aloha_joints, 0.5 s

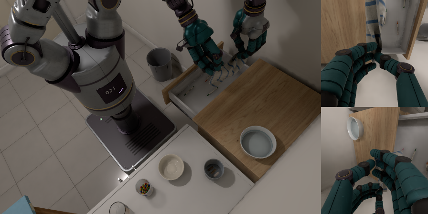R joints -69 65 -2 101 -77 44 -48, 488 419 356, 65 1 -76, -76 0 -65, 0, tips 0 -12 231, 37 -1 232, 0 15 237, -37 3 232. L joints 84 44 64 105 111 -62 -171, 506 613 321, 0 0 -100, -100 1 0, 0, tips 0 13 230, 37 -4 232, 0 -15 236, -37 -5 232. Torso joints 181. Camera 924 -134 1220, -46 22 -86, 65 74 -15
[1.474, 0.772, 1.124, 1.841, 1.939, -1.086, -2.987, 0.00, 0.000, 0.013, 0.230, 0.037, -0.004, 0.232, 0.000, -0.015, 0.236, -0.037, -0.005, 0.232, -1.205, 1.131, -0.032, 1.768, -1.335, 0.773, -0.843, 0.00, 0.000, -0.012, 0.231, 0.037, -0.001, 0.232, 0.000, 0.015, 0.237, -0.037, 0.003, 0.232, 0.181]

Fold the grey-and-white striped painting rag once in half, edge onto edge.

[1.373, 0.841, 1.062, 1.792, 1.886, -1.084, -2.930, 0.00, 0.000, 0.004, 0.226, 0.037, -0.004, 0.232, 0.000, -0.004, 0.232, -0.037, -0.006, 0.231, -1.197, 1.207, -0.116, 1.751, -1.466, 0.718, -0.729, 0.00, 0.000, 0.000, 0.226, 0.037, -0.001, 0.232, 0.000, 0.001, 0.232, -0.037, 0.003, 0.232, 0.180]
